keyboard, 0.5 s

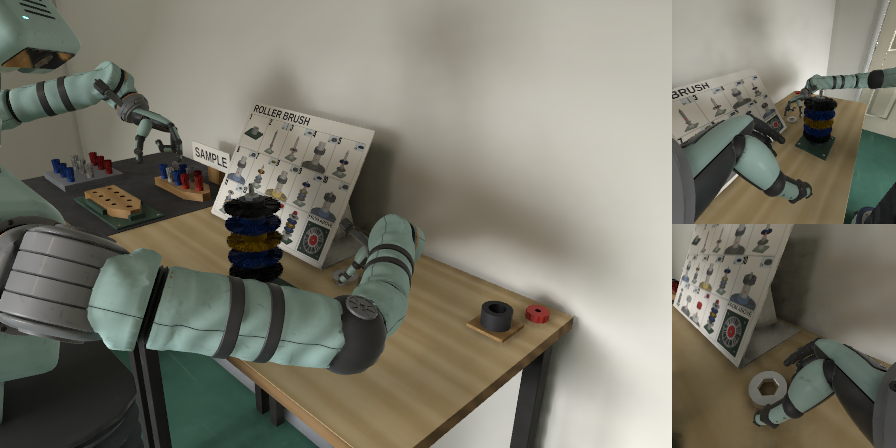R 34 511 965, -57 77 29, 46 0 89, 47, tips 13 -1 105, 12 80 106, 5 37 62. L -348 316 1066, 10 77 -63, -99 0 -16, 41, tips 12 -2 104, 12 -76 106, 5 -37 62. Base. Camera 537, 0 39 92, 100 0 0

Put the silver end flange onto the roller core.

R> a11 f14 w5 x1
